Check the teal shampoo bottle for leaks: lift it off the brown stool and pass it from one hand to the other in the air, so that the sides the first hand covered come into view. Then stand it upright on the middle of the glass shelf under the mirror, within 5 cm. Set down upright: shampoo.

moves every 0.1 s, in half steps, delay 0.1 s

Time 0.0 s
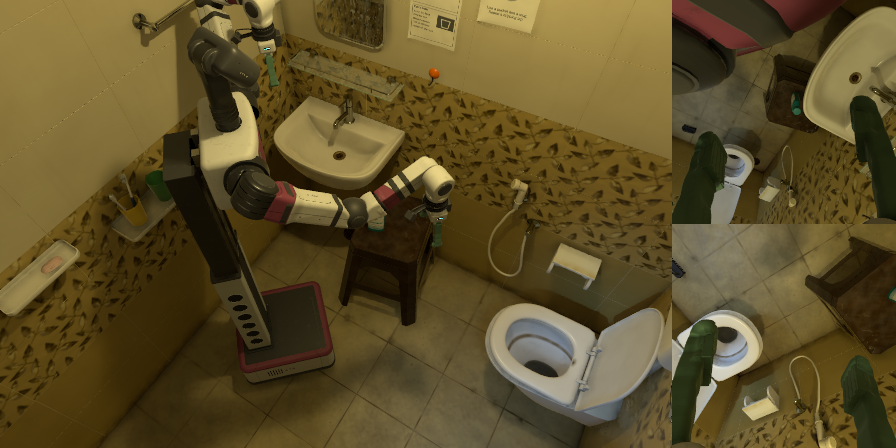C554 R557794457500600500480500598100e499756447 L441718554500600500479500598100e398677592

hold
R506494511503496498500 L504496499500500497500
R513484530508492494500 L509490498500502490500
R523468553513486490500 L516484495499504483500
R528452574516480485500 L525480493500506477500
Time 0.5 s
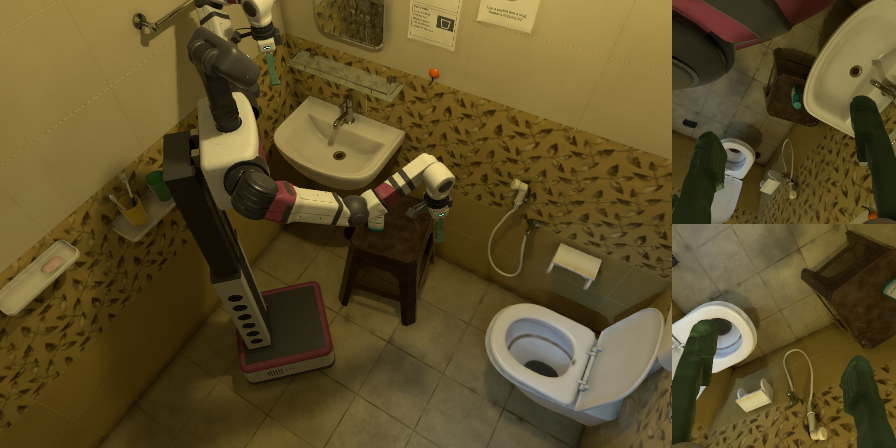C554 R559792462503600504475497597100e500755448 L443716553505600500481501598100e397677592

R525442582518478484500 L528476494501508472500
R516436584519478485500 L528474494501508472500
R507432582519476488500 L528472491501506472500
R502426579519476488500 L527470489501506472500
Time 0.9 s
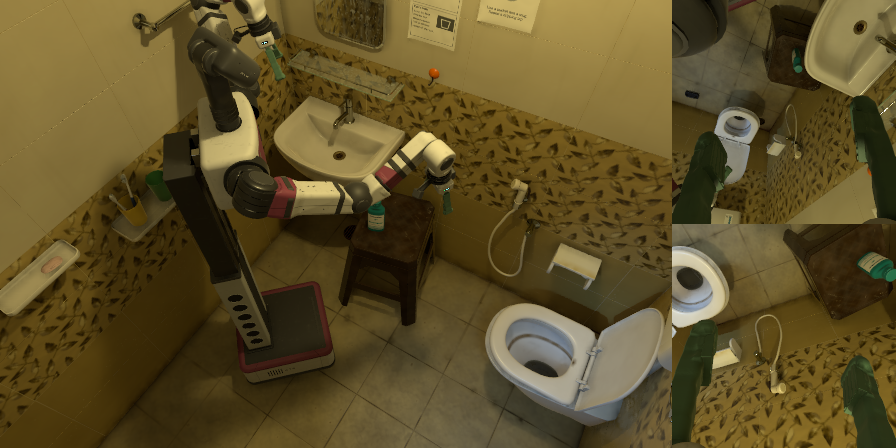C554 R564779480512597519458488590100e502748454 L449711552526597500487504599100e395678592

R498422574518478487500 L528470487501508472500
R493420570516478488500 L529470488499508473500
R488418567516476488500 L527470489499508473500
R484416562516476488500 L526468491501508472500
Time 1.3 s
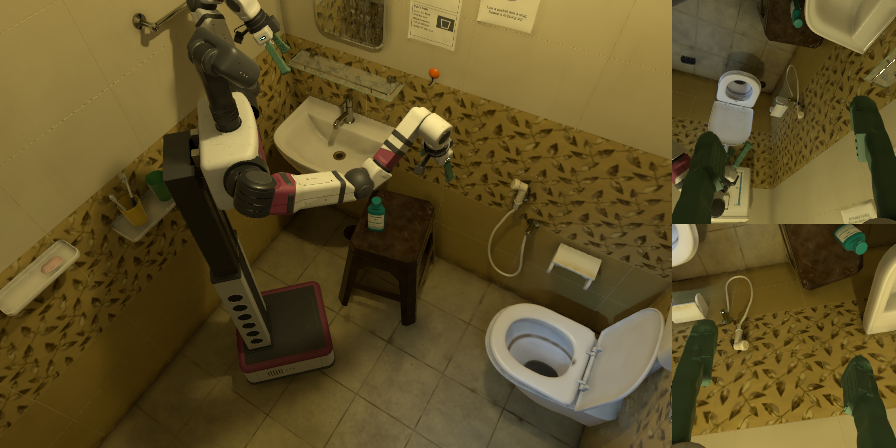C554 R564761496516593534441482579100e504741460 L455704549546589498493506600100e392678591

R480416560516476488500 L524466489501506472500
R478416560516476488500 L526464488501506472500
R475418559514476489500 L526462488501508472500
R470416560514476489500 L525460486501508472500
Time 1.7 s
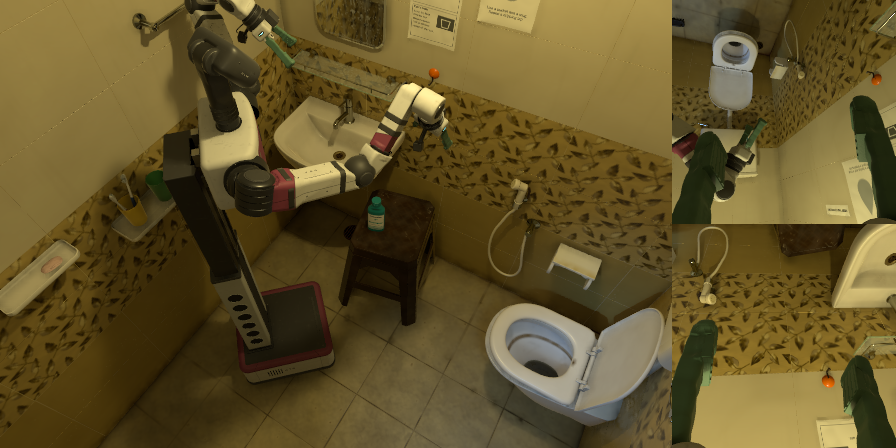C554 R559742510518587547426480564100e504733464 L461697547564577496500506600100e391679590

R466416558516478488500 L523460487501508472500
R463416553516478488500 L522462489501508472500
R460416550516476488500 L520460490501508472500
R459414549515476486500 L520460490501508472500
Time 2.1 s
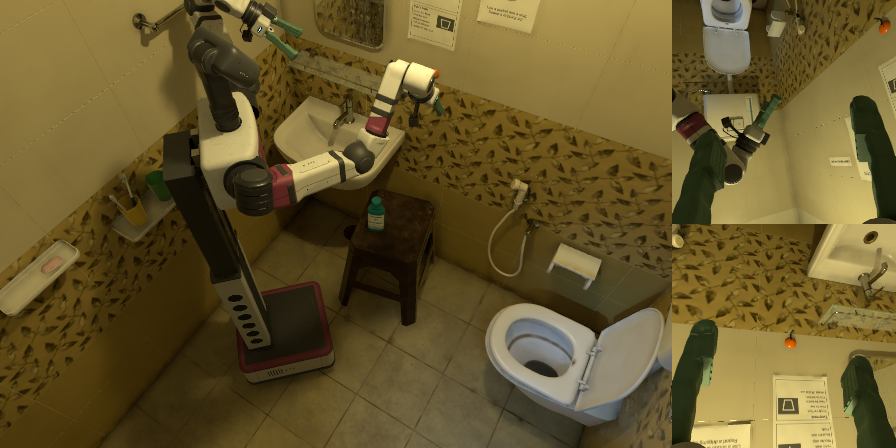C554 R551723523516579559414482548100e504724468 L466688544578562492507504600100e390680591

R457416545515478486500 L522460489501508472500
R454420545516478488500 L520458487501508472500
R451422545516478488500 L519458488501508472500
R450420543516478488500 L518458487501508472500
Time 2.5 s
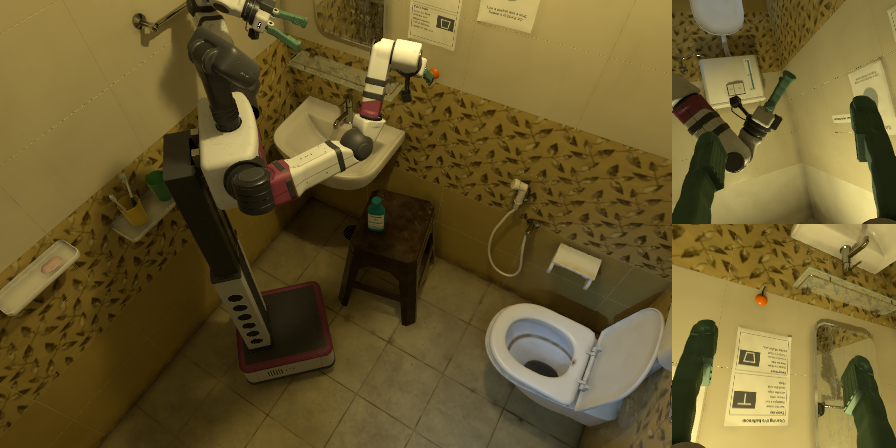C554 R543707532513571569406486532100e503715471 L470680542588546488513501599100e391681592

R447420543516478488500 L518456487502508473500
R445420540515478486500 L516456488502508473500
R447428533513482488500 L513460490501506474500
R457444525511486492500 L510468493501506479500
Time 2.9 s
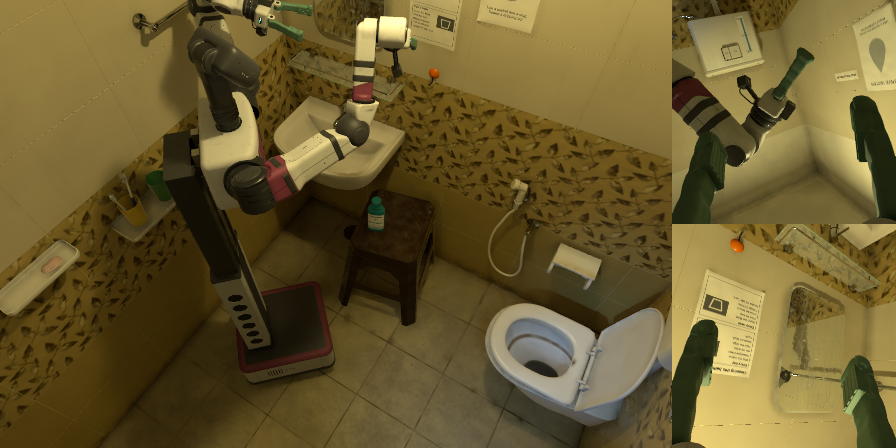C554 R529687543507561579401495513100e501705474 L475669540595525482520496598100e392682593

R466460518510488493500 L507476492501506484500
R477472513506490495500 L506482495500504490500
R486482508505494496500 L505490496500502493500
hold
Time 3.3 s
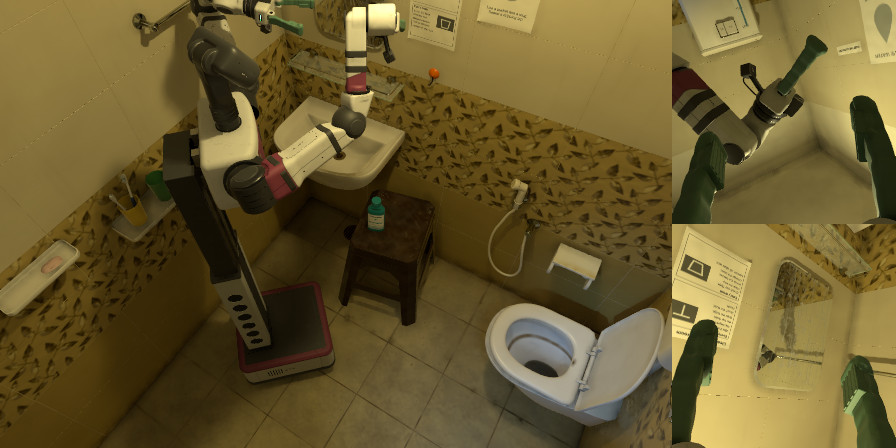C554 R522679547503556582400499505100e499700475 L476664539597515479522494597100e393683594

hold
hold
hold
R500502500 L500502500
R500508500e500508500 L500508500e494506495
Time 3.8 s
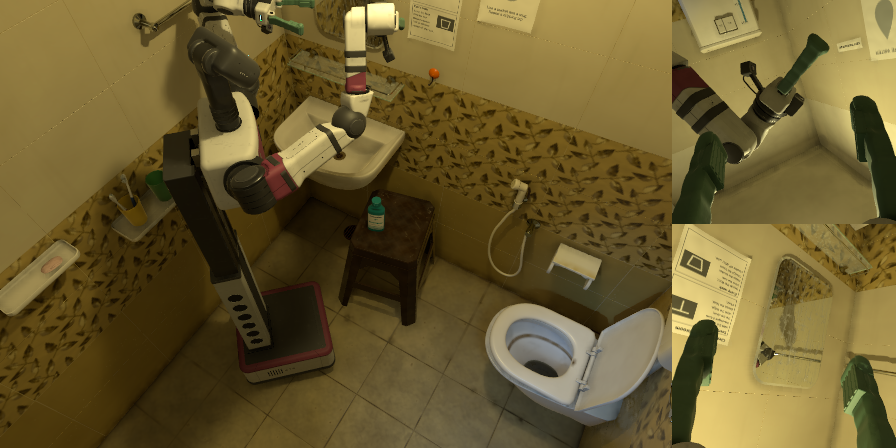C554 R522678547504556583400500504100e499700475 L476664538597514478523494597100e394683595

R500516500e500516500 L500516500e491514494
R499524498e500524500 L500524500e496524498
R499532498e500530500 L500532500e500532500
R500540500e500538500 L500540500e500538500
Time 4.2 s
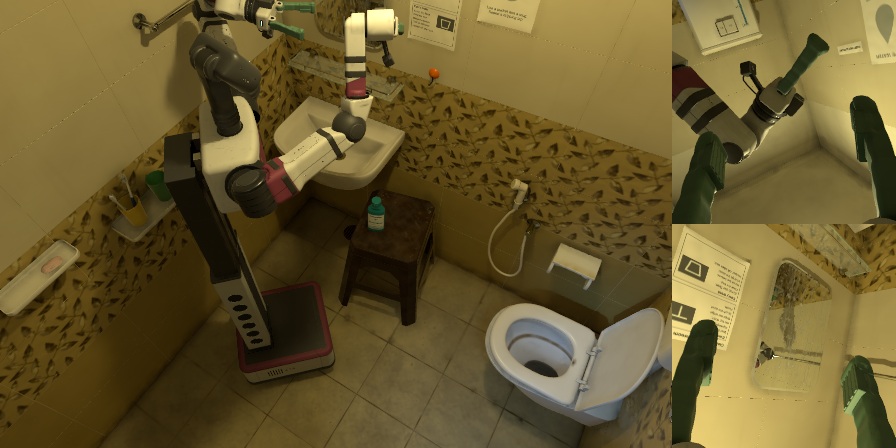C554 R522683547504556583400500505100e499704475 L476669538597514479522494597100e393687594

R501546502e500544500 L500546500e505544504
R500552500e501552502 L500552500e516550511
R500552500e501552502 L500552500e517550512
R500548500e501546502 L500548500e510546507
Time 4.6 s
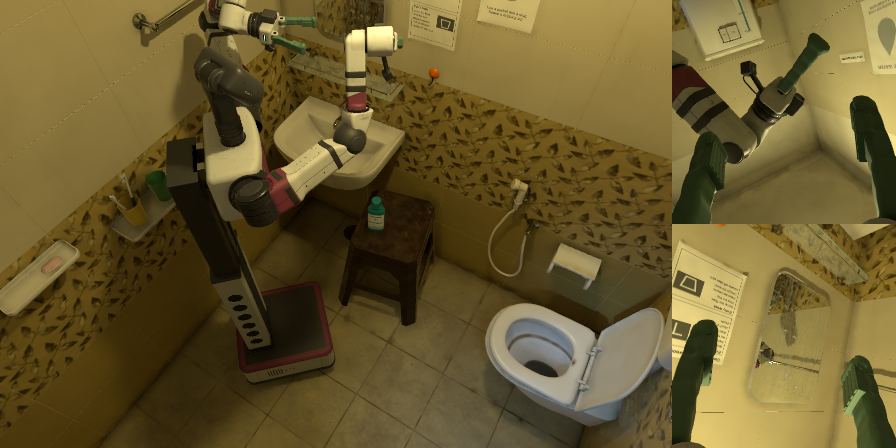C554 R522692547504556583400500505100e499714475 L476678538597514478523494597100e395697596

R500542500e500542500 L500542500e501542502
R499540498e500540500 L498540501e497540500
R499540498e500540500 L497540500e496540498
R499542498e500540500 L499542498e499540498
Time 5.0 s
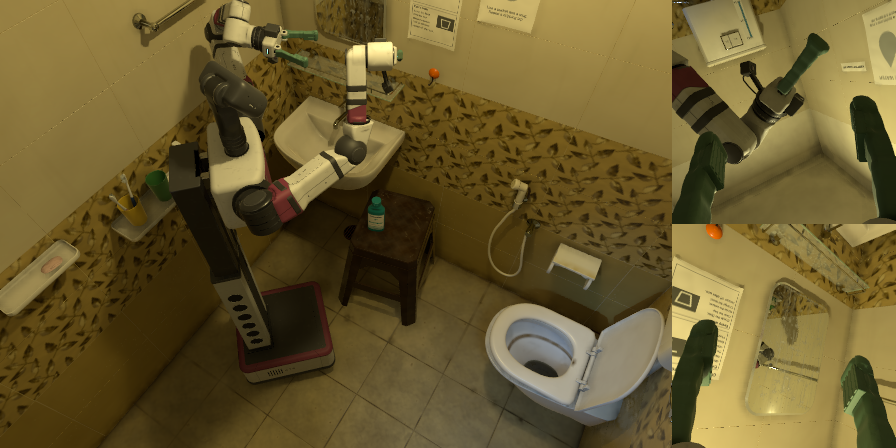C554 R522702547504556583400500505100e499724476 L476688538597514479522494597100e397707596

R500542500e500542500 L500544500e504542502
R500540500e500540500 L500540500e497540500
R500542500e500540500 L501540502e499540498
R499544498e500542500 L500544500e503542500
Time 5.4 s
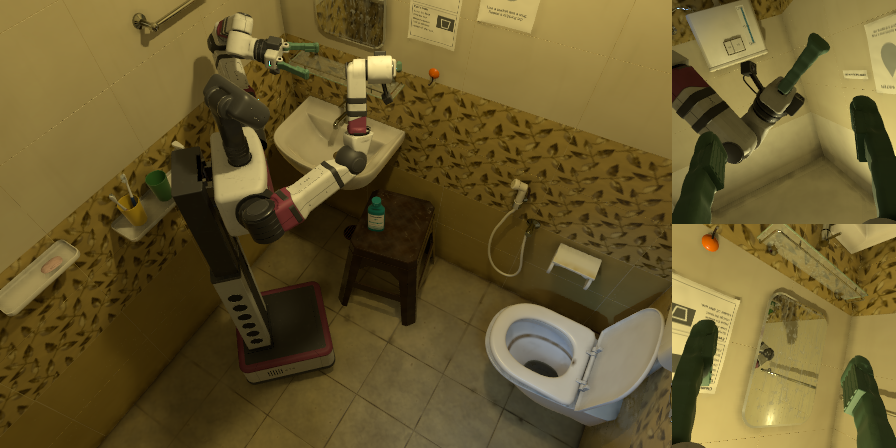C554 R522712547504556583400500505100e499734476 L476698538597514478523494597100e396716596

R499540498e500540500 L499542498e496540498
R500540500e500538500 L500540500e496540498
R500542500e500540500 L500542500e500542500
R500544500e500542500 L500542500e500542500
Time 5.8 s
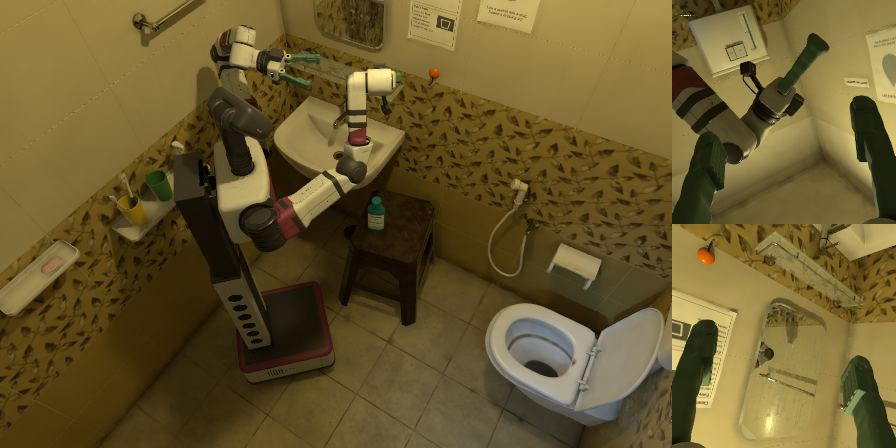C554 R522722547504556583400500504100e499743476 L476708538597514479522493597100e396726596

R500542500e500542500 L500542500e499540498
R500540500e500540500 L500542500e497540500
R499542498e500542500 L499544498e501542502
R500544497e500544500 L497544500e504542502
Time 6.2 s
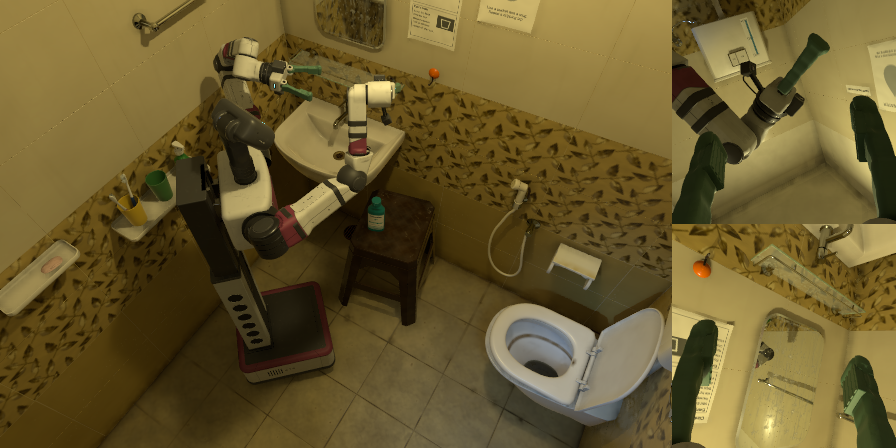C554 R522732547504556583400500504100e499753476 L476718538597514479522494597100e396735596

R500544500e500542500 L500542500e500542500
R500542500e500540500 L500542500e499540498
R500540500e500538500 L500540500e497540500
R500540500e500538500 L500538500e496540498
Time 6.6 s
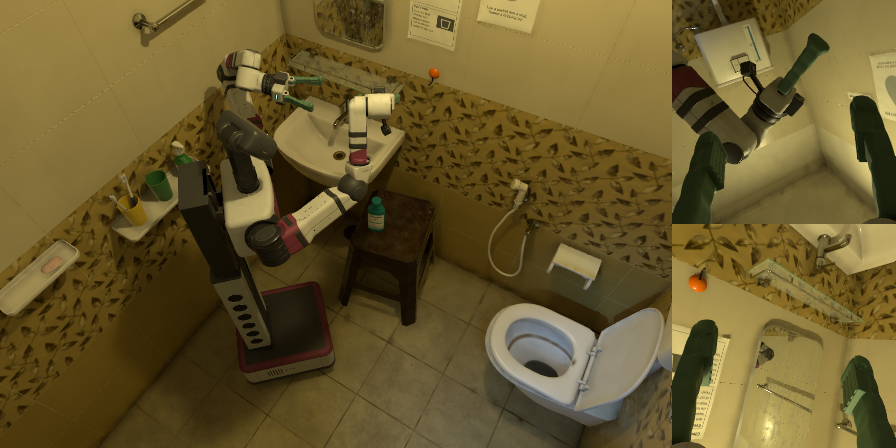C554 R522741547504556583400500504100e499763476 L476727538597514479522494597100e396745596

R499538498e500536500 L500538500e492538496
R499534498e499532498 L499534498e486534491
R500526500e499524498 L499528498e483528488
R500518500 L500518500e491520494
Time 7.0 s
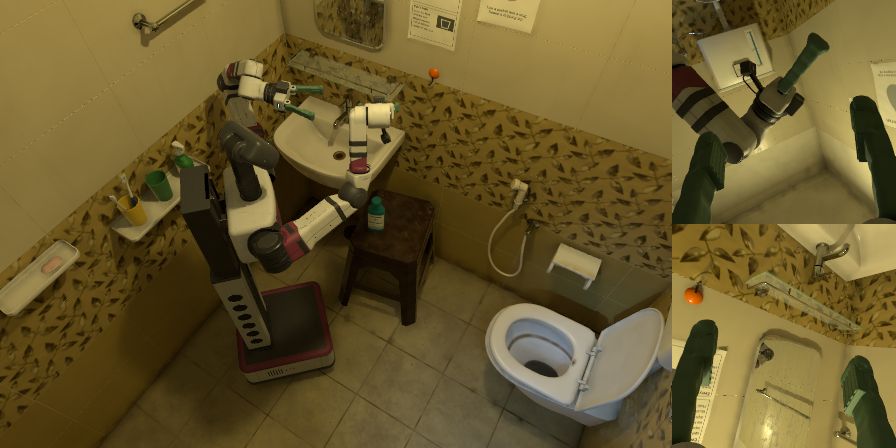C554 R522749547504556583400500504100e499771475 L476735538597514479523494597100e394754595

L500510500e500510500
Le501502502
hold
hold
R499504498
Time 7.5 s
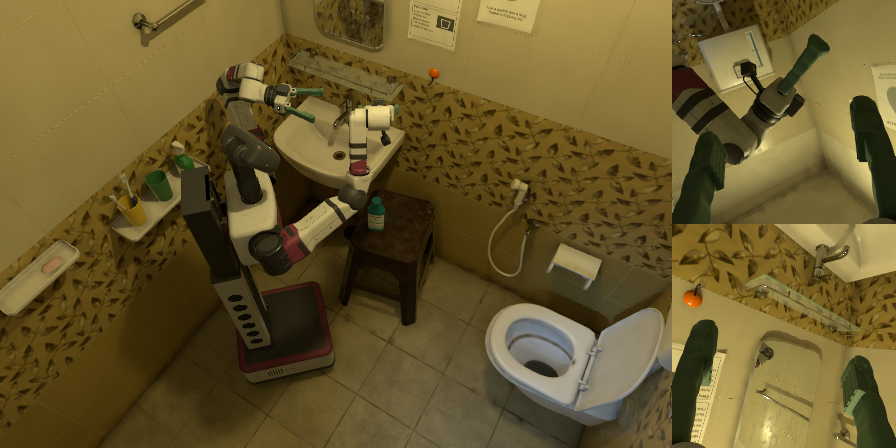C554 R522751547504556583400500504100e499773475 L476737538597514479522494597100e393757594

R499510498 L500508500e501506502
R500516500e500514500 L500516500e500514500
R501524502e500520500 L500524500e499524498
R500530500e500530500 L500530500e499530498
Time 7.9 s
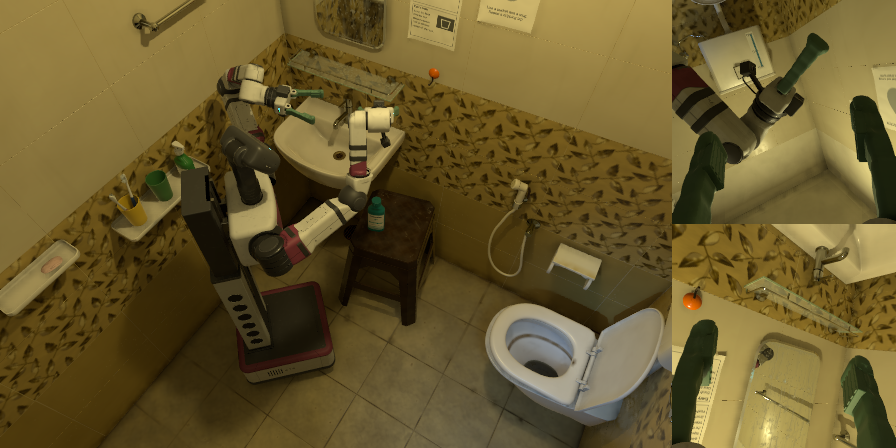C554 R522753547504556583400500505100e499775475 L476739538597514479522493597100e393758594

R500538500e500538500 L500538500e501538502
R500544500e500544500 L500546500e508544507
R500552500e501552502 L500552500e517550512
R500552500e501552502 L500552500e517550512
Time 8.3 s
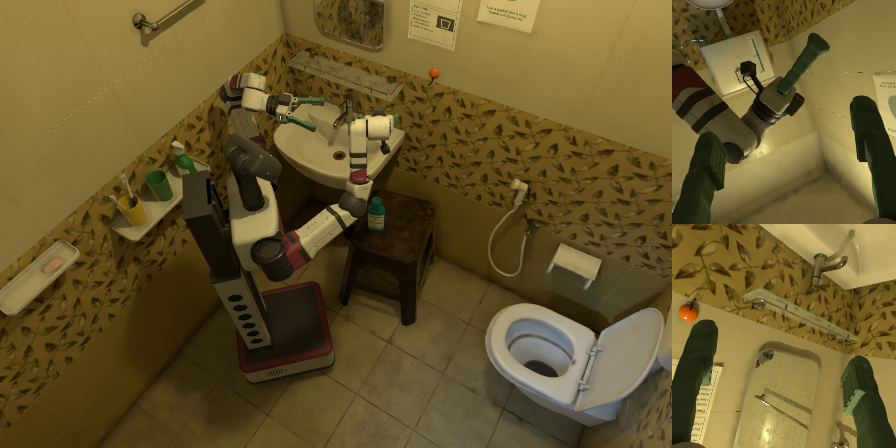C554 R522762547504556583400500505100e499784475 L476748538597514479522493597100e394767595

R500546500e500544500 L500546500e504544502
R499542498e500542500 L498542501e499542498
R499540498e500540500 L497540500e497542500
R500542500e500540500 L499542498e497540500
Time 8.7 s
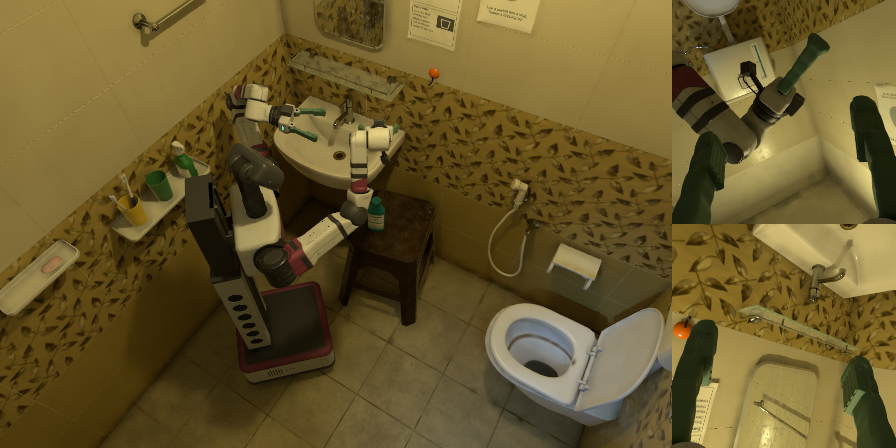C554 R522773547504556583400500505100e499795476 L476759538597514479522494597100e396777596

R500544500e500542500 L500544500e500540500
R500544500e500544500 L500544500e501542502
R500544500e500542500 L500544500e501542502
R499544498e500542500 L500544500e503542500
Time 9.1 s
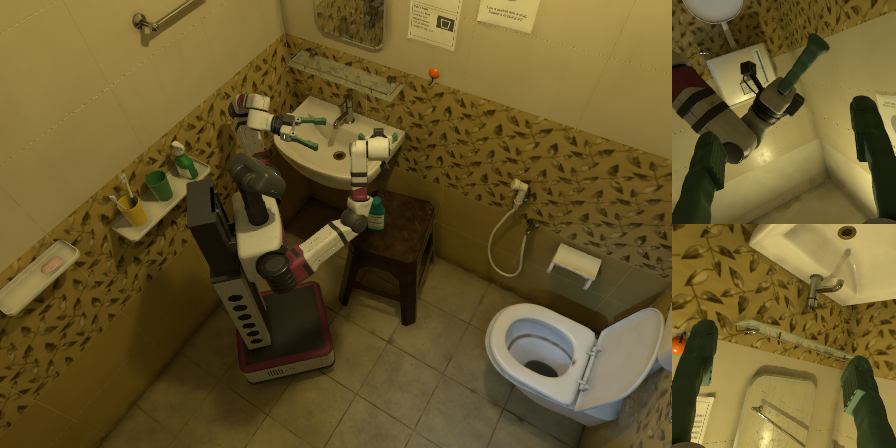C554 R522782547504556583400500505100e499804476 L476768538597514479522494597100e396787596

R499540498e500540500 L500540500e496540498
R500540500e500540500 L500540500e497540500
R500542500e500542500 L500542500e504542502
R500542500e500540500 L500542500e500540500
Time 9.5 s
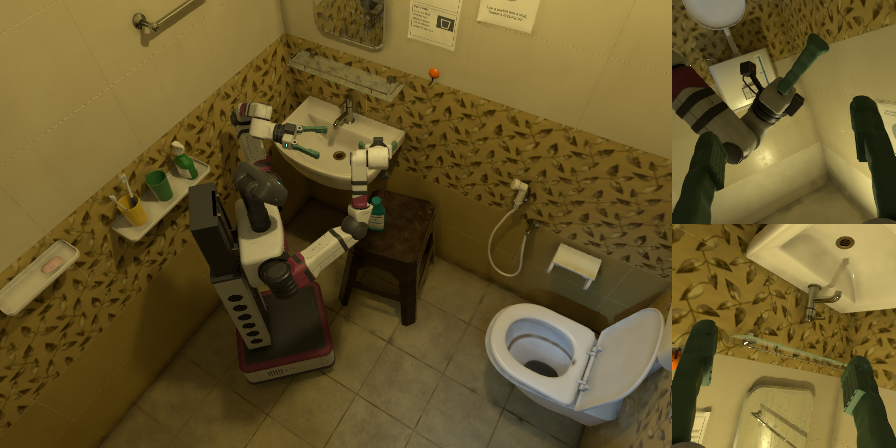C554 R522792547504556583400500505100e499814476 L476778538597514479522494597100e396796596

R500542500e500540500 L500540500e496540498
R500540500e500540500 L498540501e499540498
R499544498e500542500 L499544498e504544502
R502542499e500542500 L500544500e501542502
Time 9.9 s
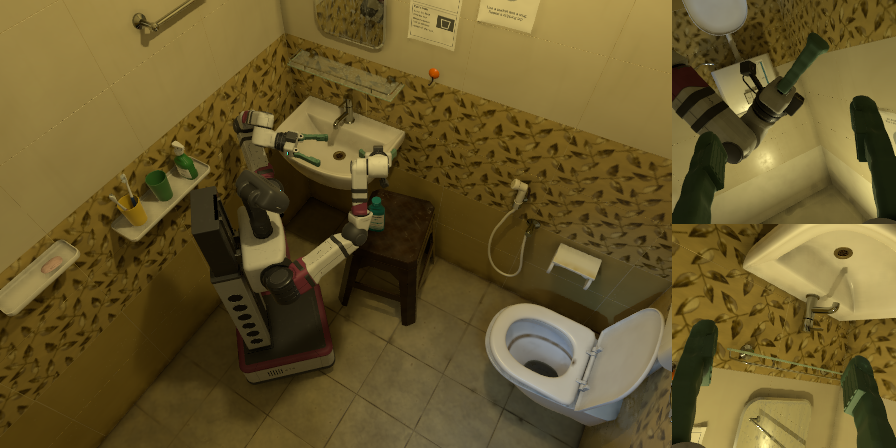C554 R522800547504556583400500504100e499823476 L476786538597514479522494597100e396806596

R502542499e500542500 L500544500e499542498
R499542498e500542500 L500542500e496542498
R500544500e500542500 L500542500e497542500
R500544500e500542500 L500544500e500542500
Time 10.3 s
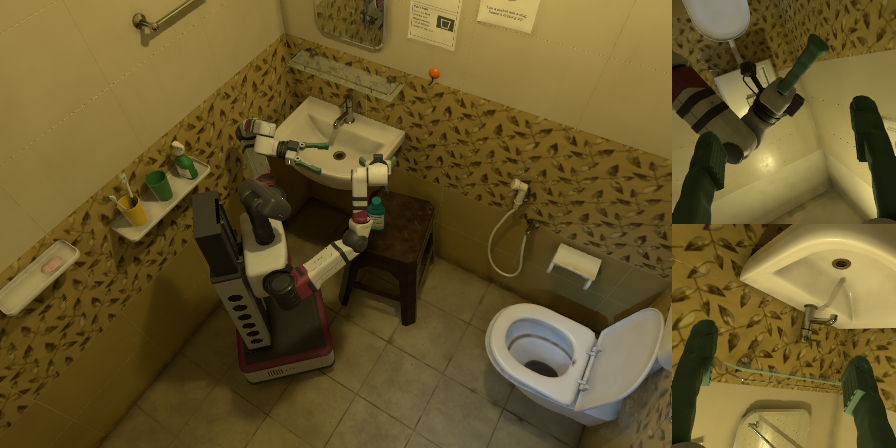C554 R522811547504556583400500505100e499833475 L476797538597514479522493597100e396816596

R500542500e500542500 L500544500e499542498
R500540500e500538500 L500540500e491538494
R500534500e499532498 L499534498e482534489
R499526498e499524498 L499526498e484528489
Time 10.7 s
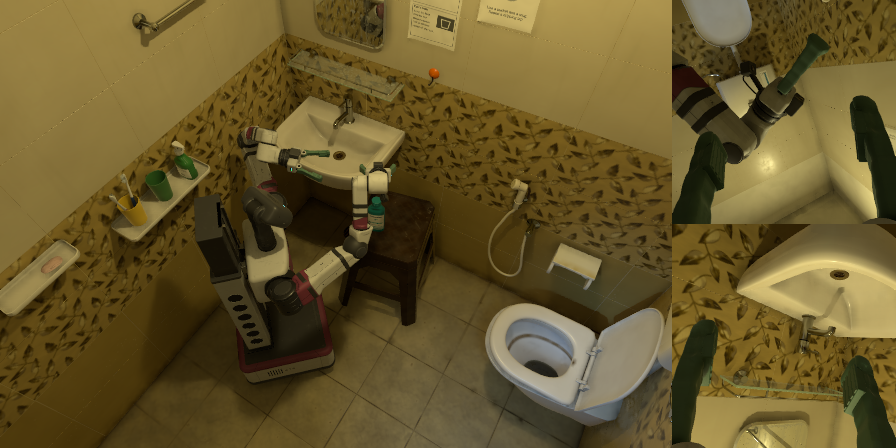C554 R522821547504556583400500504100e499843475 L476807538597514479522494597100e395825596

R499518498 L500518500e494520495
R500510500 L500510500
hold
hold
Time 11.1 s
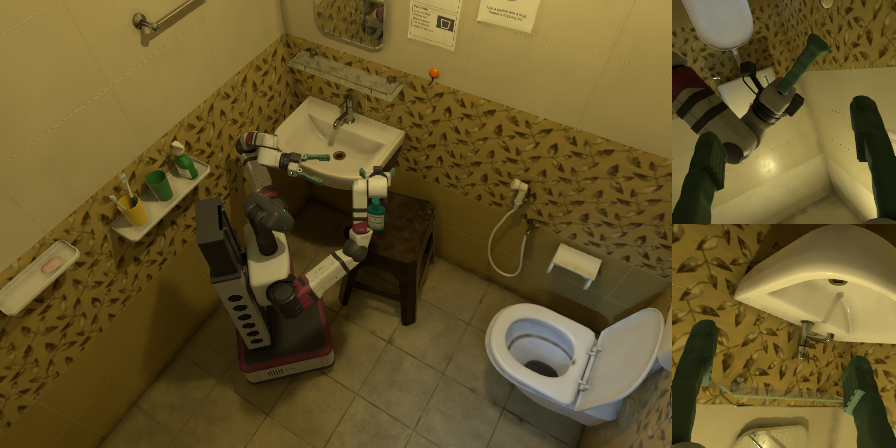C554 R522825547504556583400500504100e499847475 L476811538597514478523494597100e393830594

hold
hold
R500502500 L500502500
R500508500e500506500 L500508500e499506498
R500516500e500514500 L500516500e495514496
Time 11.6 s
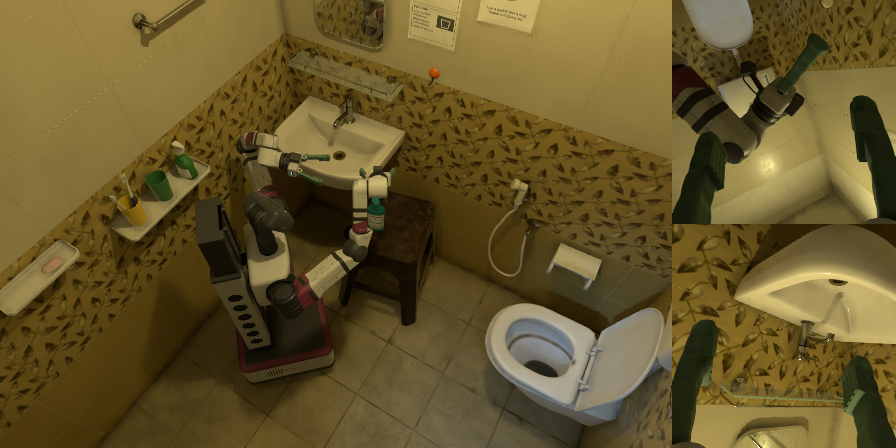C554 R522825547504556583400500504100e499847475 L476811538597514479523494597100e394830595

R499522498e500522500 L500524500e499522498
R499530498e500530500 L500530500e500530500
R500538500e500538500 L500538500e500538500
R500546500e500544500 L500544500e504544502
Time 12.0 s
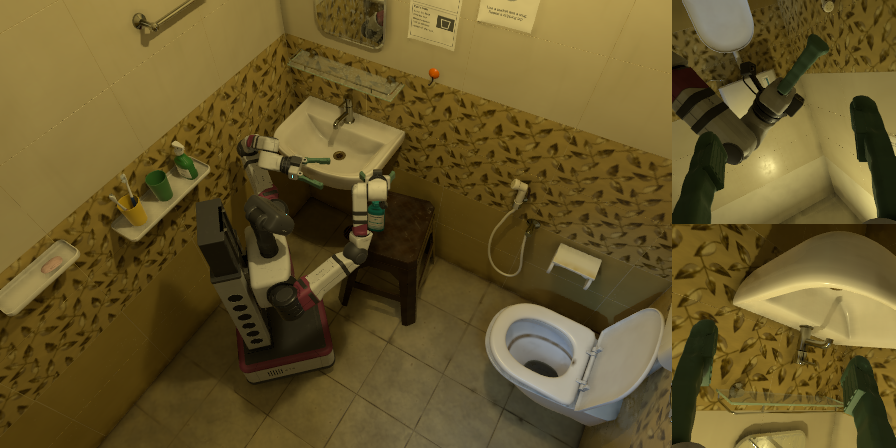C554 R522830547504556583400500505100e499852475 L476816538597514479523494597100e393835594

R500552500e501550502 L500550500e514548509
R500552500e501550502 L500552500e518548511
R500548500e501546502 L500548500e510546507
R500542500e500540500 L498542501e500542500
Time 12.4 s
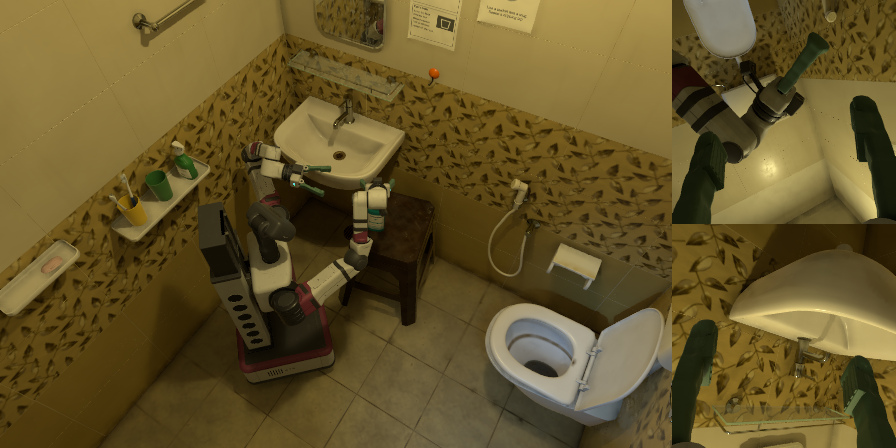C554 R522841547504556583400500505100e499863475 L476827538597514478523494597100e396846596

R500542500e500542500 L498544501e501542502
R500542500e500542500 L500544500e500542500
R500544500e500542500 L500544500e500542500
R499544498e500542500 L500544500e500542500
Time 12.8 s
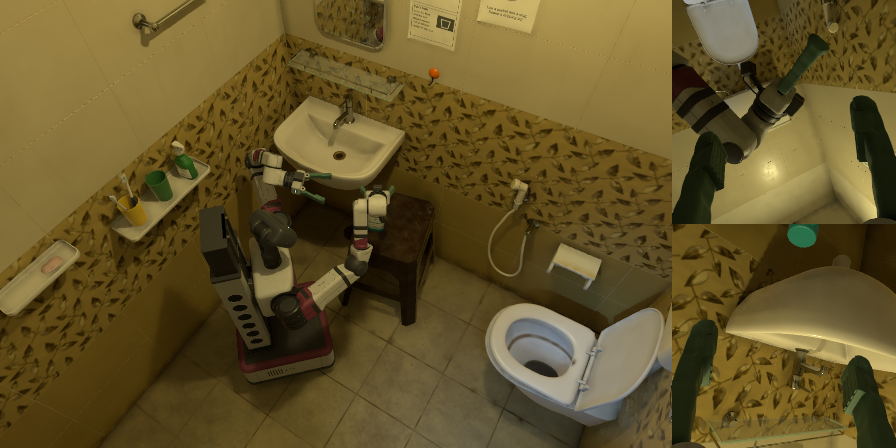C554 R522851547504556583400500505100e499873476 L476837538597514479522494597100e396856596

R499544498e500544500 L500544500e500542500
R500544500e500542500 L500544500e500542500
R500544500e500542500 L500544500e501542502
R500540500e500540500 L500540500e496540498
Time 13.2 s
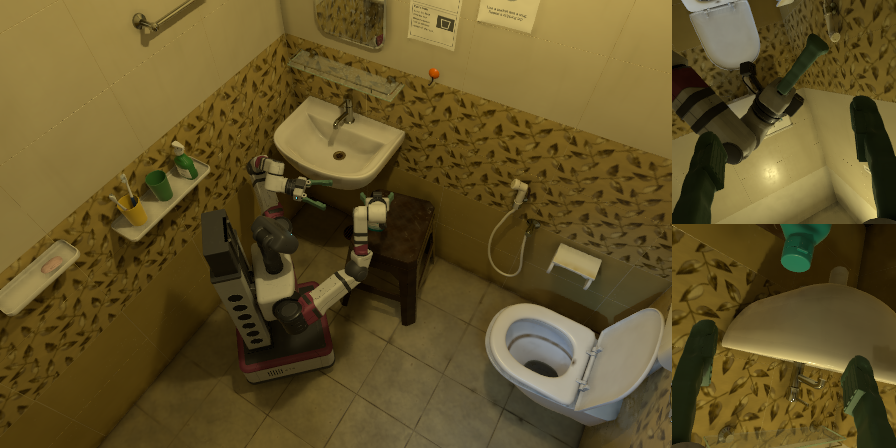C554 R522860547504556583400500505100e499883475 L476846538597514479522494597100e397866597

R500540500e500540500 L500540500e496540498
R500542500e500542500 L497542500e500542500
R500544500e500542500 L500544500e501542502
R500544500e500542500 L500542500e500542500
